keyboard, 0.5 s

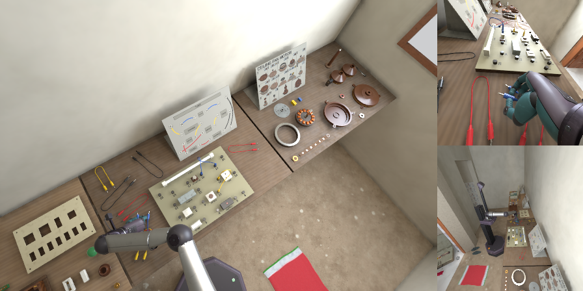R -292 1289 145, -11 90 43, 97 0 24, 0, tips 18 35 106, 19 56 108, 7 45 63, -10 43 56, -22 42 51. Base. Camera 1323, 8 91 40, 100 -9 0

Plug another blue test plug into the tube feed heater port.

> r56 s4 k7 q15 l3 x1
